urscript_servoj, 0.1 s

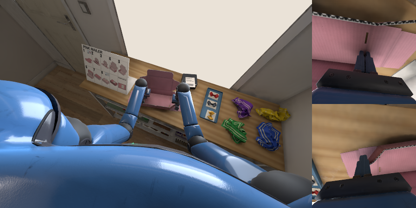R joints -22 18 84 0 -101 16, 510 -43 51, 0 1 -100, -9 100 1, 0. L joints 0 12 85 -1 -86 1, 553 220 17, 19 1 -98, -3 100 1, 7. Torso joints 757. Camera 91 16 824, 45 11 -88, 24 -97 0
servoj([-0.3775, 0.3075, 1.4624, 0.0051, -1.7666, 0.2836]) # right
rq_move(255) # right
servoj([0.0042, 0.2106, 1.4815, -0.0111, -1.5027, 0.0259]) # left
rq_move(237) # left
set_torso([0.757])

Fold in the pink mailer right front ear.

servoj([-0.3773, 0.3106, 1.4564, 0.0049, -1.7653, 0.2834]) # right
servoj([0.0044, 0.2110, 1.4629, -0.0053, -1.4874, 0.0261]) # left
